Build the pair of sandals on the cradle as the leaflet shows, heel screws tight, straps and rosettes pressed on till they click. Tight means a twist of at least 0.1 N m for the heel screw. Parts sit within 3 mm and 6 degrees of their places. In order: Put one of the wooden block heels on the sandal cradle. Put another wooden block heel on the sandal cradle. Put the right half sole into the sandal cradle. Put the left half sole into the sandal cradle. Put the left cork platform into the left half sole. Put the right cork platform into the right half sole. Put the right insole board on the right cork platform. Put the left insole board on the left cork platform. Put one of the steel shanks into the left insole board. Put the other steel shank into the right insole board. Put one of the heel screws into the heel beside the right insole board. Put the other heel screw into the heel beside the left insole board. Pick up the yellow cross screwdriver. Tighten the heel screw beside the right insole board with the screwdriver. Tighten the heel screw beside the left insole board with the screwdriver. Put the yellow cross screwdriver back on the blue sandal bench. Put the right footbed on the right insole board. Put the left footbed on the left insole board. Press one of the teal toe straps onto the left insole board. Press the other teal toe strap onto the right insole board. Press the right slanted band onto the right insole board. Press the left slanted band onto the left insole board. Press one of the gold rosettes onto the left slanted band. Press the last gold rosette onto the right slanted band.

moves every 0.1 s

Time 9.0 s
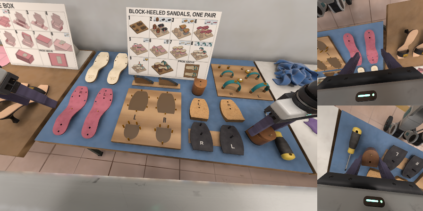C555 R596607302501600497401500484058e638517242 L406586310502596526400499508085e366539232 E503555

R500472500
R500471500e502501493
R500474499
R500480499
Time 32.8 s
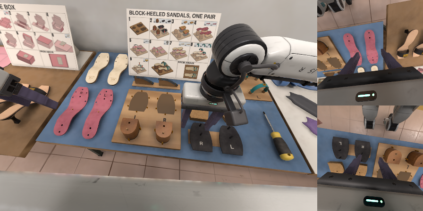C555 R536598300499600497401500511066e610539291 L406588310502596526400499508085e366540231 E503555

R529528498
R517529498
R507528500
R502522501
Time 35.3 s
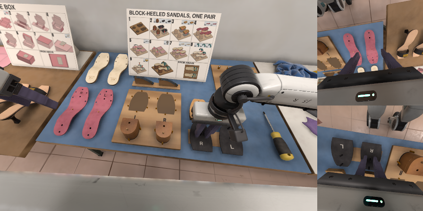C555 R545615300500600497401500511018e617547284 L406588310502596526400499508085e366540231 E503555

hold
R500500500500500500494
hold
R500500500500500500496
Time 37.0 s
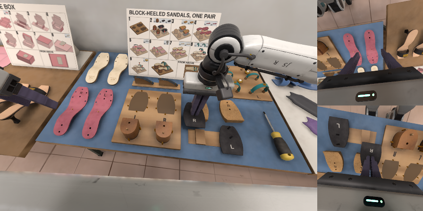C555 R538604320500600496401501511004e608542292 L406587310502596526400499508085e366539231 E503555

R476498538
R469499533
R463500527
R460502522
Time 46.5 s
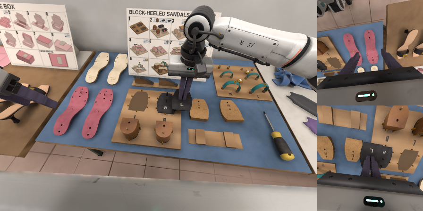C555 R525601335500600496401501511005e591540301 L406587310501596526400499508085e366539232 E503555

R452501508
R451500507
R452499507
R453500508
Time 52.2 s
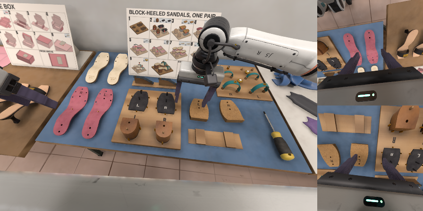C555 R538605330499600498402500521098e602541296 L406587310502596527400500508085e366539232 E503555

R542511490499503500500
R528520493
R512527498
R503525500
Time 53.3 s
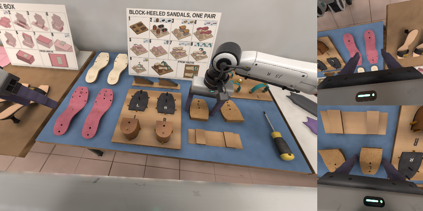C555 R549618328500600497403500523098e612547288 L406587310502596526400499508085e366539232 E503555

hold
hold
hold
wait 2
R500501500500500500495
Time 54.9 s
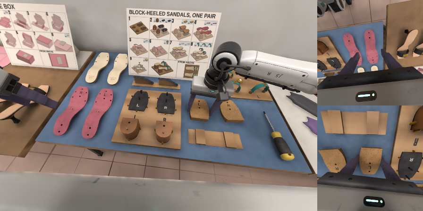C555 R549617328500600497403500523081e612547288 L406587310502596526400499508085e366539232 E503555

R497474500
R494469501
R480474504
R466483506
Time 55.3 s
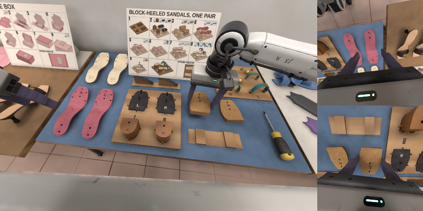C555 R544605329499600497403500523081e609542291 L405587310502596527400499508085e366539232 E503555

R458491507500499500500
R455496507
R455499506500499500500
R455500506
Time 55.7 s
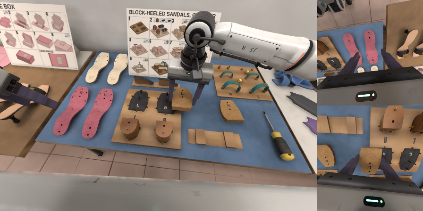C555 R525603331500600496402501522081e592541300 L405587310501596526400499508085e366539232 E503555

R455499507
R455498507501499501500
R455498507
R455499507
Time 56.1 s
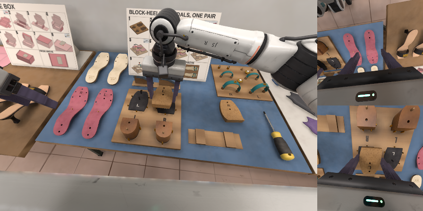C555 R505602334500600496402501521081e573540305 L406587310501596526400499508085e366539232 E503555

R455499507501499500500
R456500507
R461503506501499501500
R469506505
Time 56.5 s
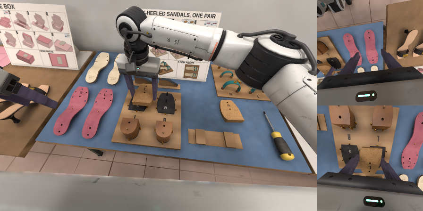C555 R487602336500600496402501520081e554539305 L406587310501596526400499508085e366539232 E503555

R482510503
R493512501
R498508501
hold
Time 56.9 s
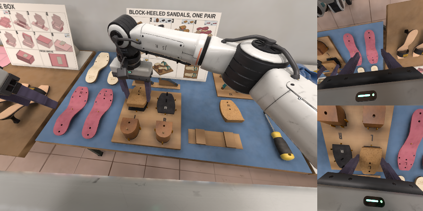C555 R482606337499600497402500520081e548541304 L405587310502596526400499508085e366539232 E503555

R500500500
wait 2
R500500500
R499501500
R499502500500501500500
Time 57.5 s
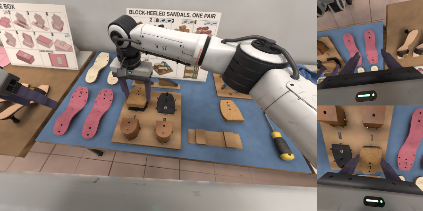C555 R481607337499600497402500520081e548541304 L406587310502596526400499508085e366539232 E503555

hold
R500502501
R500503501
R500504500
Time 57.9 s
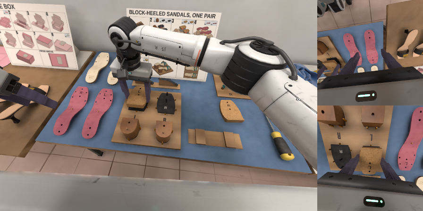C555 R481608337499600497402500520081e548541304 L406587310502596526400499508085e366539232 E503555

R500505500
R500505500
R500505500
R500505500
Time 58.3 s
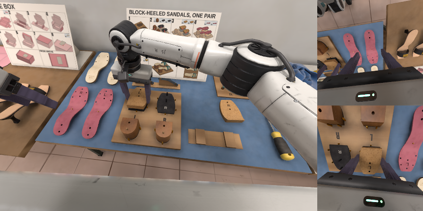C555 R481610337499600497402500520081e548542304 L406587310502596526400499508085e366539232 E503555

R500505500
R500504500
R500504500
R500505500
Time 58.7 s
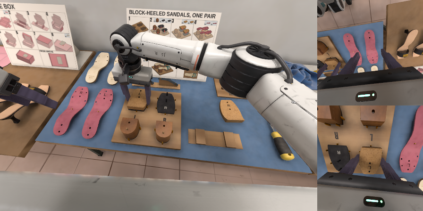C555 R481612337499600497402500520081e548543304 L406587310502596526400499508085e366539232 E503555

R500505500
R500505500
hold
R500500500
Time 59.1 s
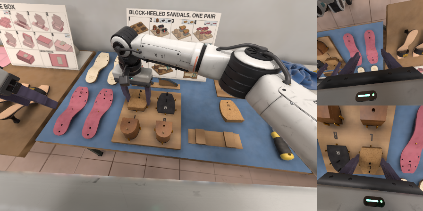C555 R481613337499600497402500520081e548544304 L405587310502596527400499508085e366539232 E503555

hold
hold
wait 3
R500500500500500500517
hold
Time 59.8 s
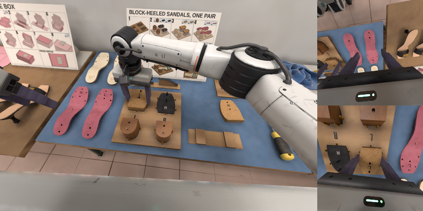C555 R481613337499600497402500520081e548544304 L406587310502596526400499508085e366539232 E503555

hold
hold
hold
hold
R500492500
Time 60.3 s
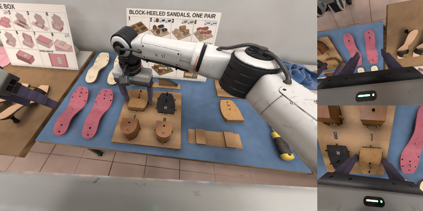C555 R481613337499600497402500520098e548544304 L406587310502596526400499508085e366539232 E503555

R501483500
R504474500
R510470499
R524479497500498500500
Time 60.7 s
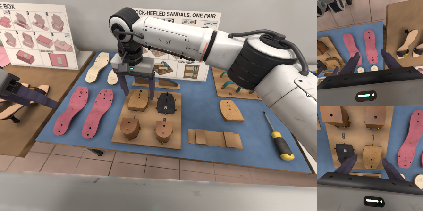C555 R485601337499600498402500520098e551539305 L406587310502596526400499508085e366539232 E503555

R539492496500497500500
R546500495499497500500
R546501494499496500500
R546501494499496499500
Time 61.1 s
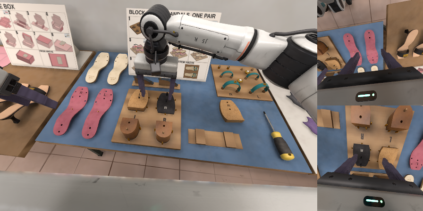C555 R504601335499600498401499514098e570538305 L406587310502596526400499508085e366539232 E503555

R546502494499496499500
R547502494499496500500
R547502494499497500500
R546502494499497499500
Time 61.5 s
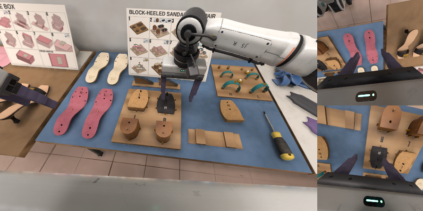C555 R525602333499600497400499509098e590539301 L405587310502596527400499508085e366539232 E503555

R546502494500496499500
R547501495500496499500
R547500495499497500500
R547501494499497500500
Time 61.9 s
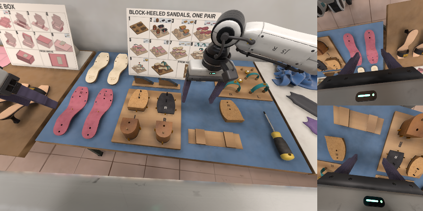C555 R545602331499600497400499504098e607540293 L406587310502596526400500508085e366539232 E503555

R547501494500497499500
R547501495500496499500
R546501495499496499500
R546502494499497499500
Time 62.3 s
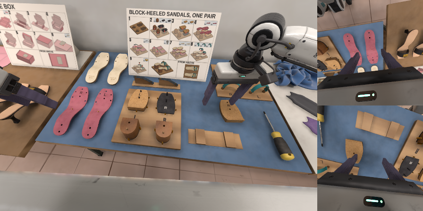C555 R565602329500600497400500498098e621540281 L406587310502596526400499508085e366539232 E503555

R546503494500497500500
R542510495500497500500
R534519496500497499500
R520527498
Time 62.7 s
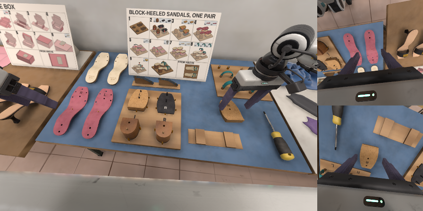C555 R582608327500600497400500493098e630541269 L405587310502596527400499508085e366539232 E503555

R506529499
R500524499
R499517499500500500500
R500509500
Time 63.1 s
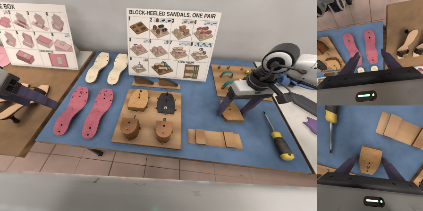C555 R582618327500600497400500493098e630544268 L406587310502596526400499508085e366539232 E503555

hold
hold
hold
R500500500500500500495
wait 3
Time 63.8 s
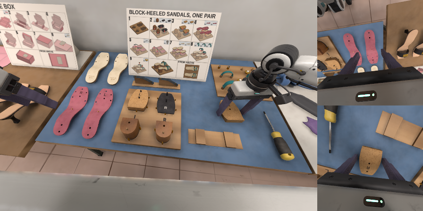C555 R582618327500600497400500493093e630544268 L406587310502596526400499508085e366539232 E503555

hold
R500500500500500500495
hold
R500500500500500500495
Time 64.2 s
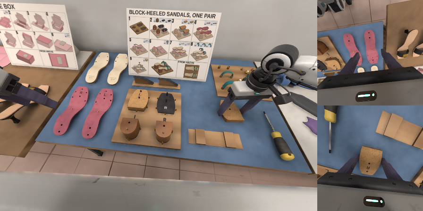C555 R582618327500600497400500493083e630544268 L406587310502596526400499508085e366539232 E503555

hold
R500500500500500500495
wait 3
R500499500500500500495
hold
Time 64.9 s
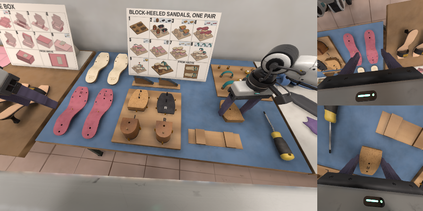C555 R582618327500600497400500493081e630544268 L406587310502596526400499508085e366539232 E503555

hold
hold
R500492500
R499483501
R495474501
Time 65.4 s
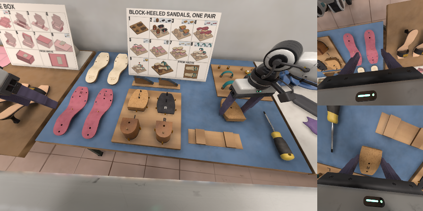C555 R582614327500600497400500493081e630543268 L406587310502596526400499508085e366539232 E503555

R489470501
R476475502500501500500
R463485505500502500500e483493526
R455494506
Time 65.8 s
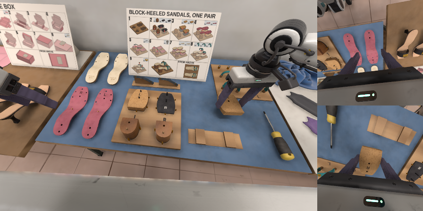C555 R572604328500600497400500495081e626540275 L405587310502596527400499508085e366539232 E503555

R453497506500502500500
R453498506
R453498506500501501500
R453499506500502501500
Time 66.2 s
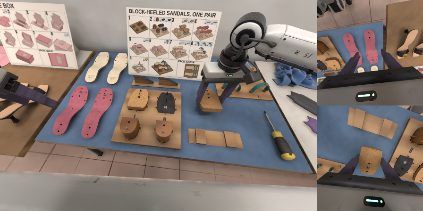C555 R552602330501600497400501497081e613539288 L405586310501596527400499508085e366539232 E503555

R453499506
R453498506501501500500
R453498505501502500500
R454498505
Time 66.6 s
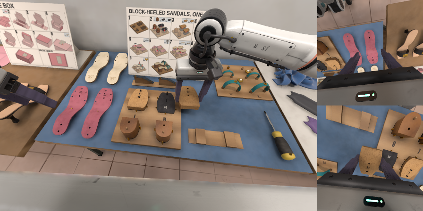C555 R531602332501600497400501500081e597539298 L406586310501596526400499508085e366539232 E503555

R455499506500501501500
R461502505500501501500
R468505504
R480510502501501501500
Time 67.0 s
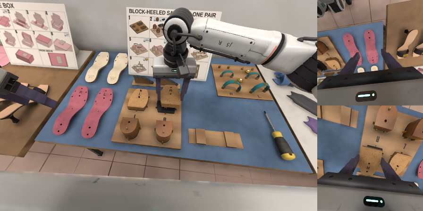C555 R514602334501600497400501501081e582540304 L406586310501596526400499508085e366539232 E503555

R491512501
R498509501
hold
hold
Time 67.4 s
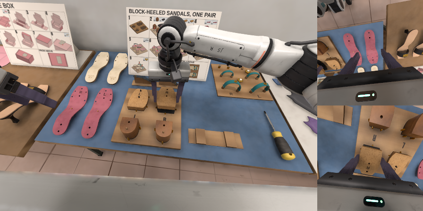C555 R512606334500600497400500502081e580542304 L406586310502596526400499508085e366539232 E503555

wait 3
R500501500
hold
R500502499
R500502499
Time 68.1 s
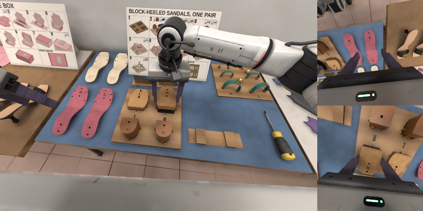C555 R512606334500600497400500502081e580542304 L406586310502596526400499508085e366539232 E503555

R500503500
R500504500
R500505500
R500505500
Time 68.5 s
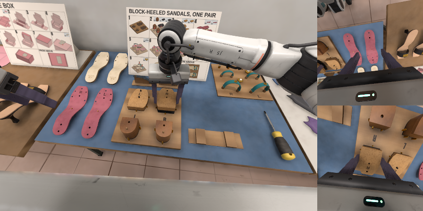C555 R512608334500600497400500502081e580543304 L406586310502596526400499508085e366539232 E503555

R500505500
R500505500
R500505500
R500505500
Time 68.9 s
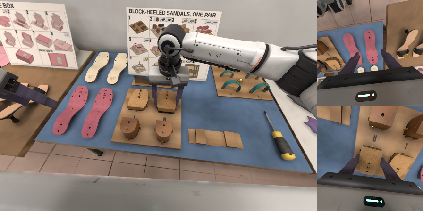C555 R512610334500600497400500502081e580544304 L406586310502596526400499508085e366539232 E503555

R500505500
R500505500
R500505500
R500503500
